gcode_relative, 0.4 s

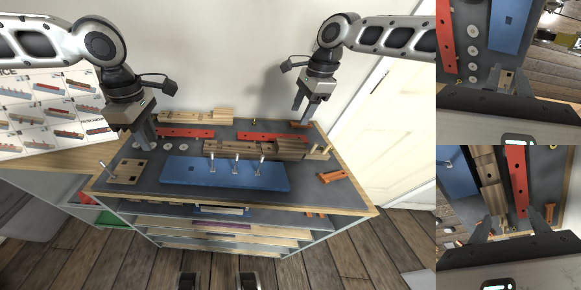R 519 -262 164, 0 0 -100, 100 -7 0, 70. L 392 174 166, 1 -1 -100, -100 8 -1, 30. Base. Head 0 45. Camera 121 0 421, 71 0 -71, 0 -100 0

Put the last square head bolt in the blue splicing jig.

T2 G91 G1 X-4.7 Y113.4 Z-10.8
